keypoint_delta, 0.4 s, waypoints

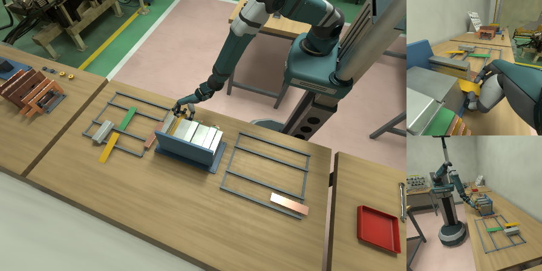R -108 776 536, -24 76 -61, -93 -1 36, 14, tips 17 26 106, 17 67 108, 6 44 69. Base. Camera 842, -1 87 50, 100 1 0

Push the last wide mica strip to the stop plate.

R496501491494496496502496493t499500500i500497499m500501496 B500500500
